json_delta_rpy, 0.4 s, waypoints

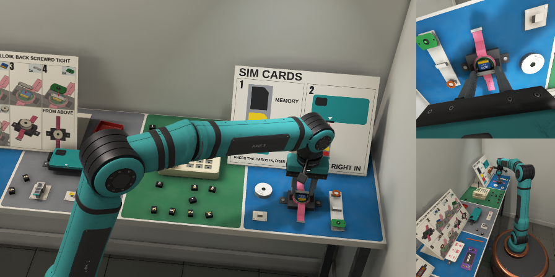R 665 -415 42, 0 0 -100, -41 91 0, 39. Camera -457 -722 1312, 63 35 -69, 50 -86 2

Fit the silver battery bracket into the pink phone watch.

{"arm": {"position": {"x": 1.5, "y": -19.1, "z": 11.6}, "rotation": {"roll": -0.1, "pitch": 0.0, "yaw": 0.0}, "grip": 0.34}}
